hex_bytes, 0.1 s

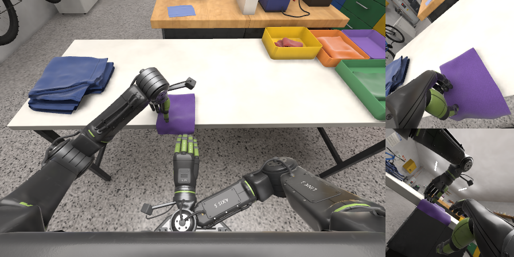R -36 510 259, 1 57 82, 0 -82 57, 89, tips 14 -5 124, 21 99 125, 4 99 125, -13 99 122, -28 97 106. L -103 484 403, 4 99 -15, 24 -15 -96, 40, tips 15 -19 124, 21 -74 125, 5 -75 125, -13 -75 122, -27 -77 109. Base. Head 0 55. Camera 507, 0 82 57, 100 0 0

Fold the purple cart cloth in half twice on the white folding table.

80080080080080080011E8008008008008008008008008008008008008008008007FE7F67FC800800800949800800800800800800800800800800800800800800800800800800800800
